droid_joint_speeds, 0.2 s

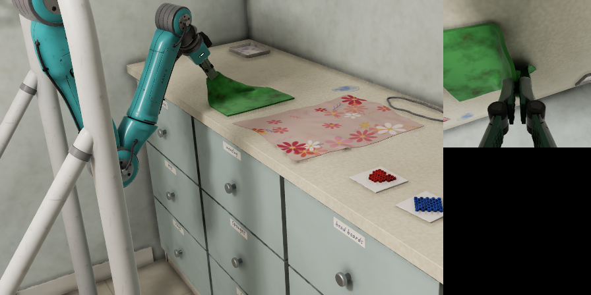R joints -11 6 145 14 -113 20, 736 136 100, 53 32 -78, -11 94 31, 4. Camera 34 -1389 600, 39 83 -40, 89 -46 -9

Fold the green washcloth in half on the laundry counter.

[0.24, 0.00, 0.01, 0.34, -0.01, -0.02, 1.00]
